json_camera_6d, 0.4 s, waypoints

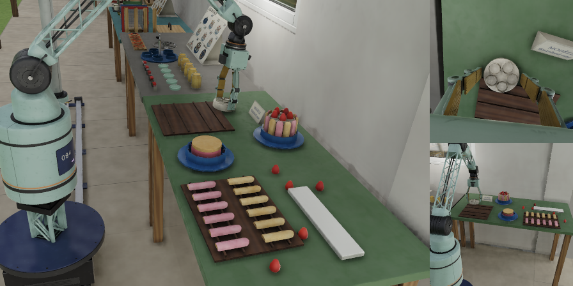R 47 -191 1850, -17 89 43, 39 46 -80, 118. Base. Camera 743, 7 -88 -47
{"arm": {"position": [0.047, -0.191, 1.850], "rotation": [0.905, -0.034, 0.424, 0.391, 0.458, -0.798], "gripper": 0.118}, "base": [0.000, 0.000, 0.000]}

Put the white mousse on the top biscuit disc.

{"arm": {"position": [0.047, -0.191, 1.850], "rotation": [0.905, -0.035, 0.423, 0.391, 0.458, -0.798], "gripper": 0.099}, "base": [0.000, 0.000, 0.000]}
